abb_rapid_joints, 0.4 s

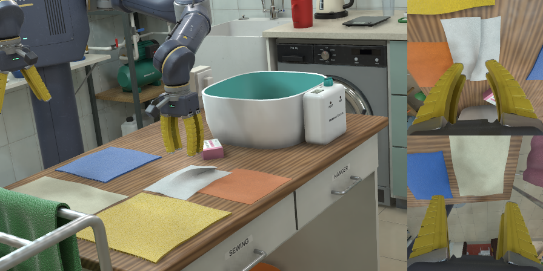R joints 86 32 -81 100 129 -121 87, 592 -140 236, 0 0 -100, 37 -93 0, 110. L joints 82 25 -96 58 117 -94 5, 749 235 83, 0 0 -100, -83 -56 0, 45. Camera 2342 -215 634, -91 29 -30, 33 94 -10
T_ROB_R: MoveAbsJ [85.7,31.7,-80.6,100.0,128.9,-120.8,87.5], vmax, fine, tool0;
T_ROB_R: g_MoveTo 110.1;
T_ROB_L: MoveAbsJ [81.9,24.7,-96.0,57.7,116.9,-93.6,5.4], vmax, fine, tool0;
T_ROB_L: g_MoveTo 45.4;

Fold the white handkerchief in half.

T_ROB_R: g_MoveTo 110.2;
T_ROB_L: MoveAbsJ [80.5,24.3,-95.7,56.8,115.6,-92.4,3.6], vmax, fine, tool0;
T_ROB_L: g_MoveTo 44.4;
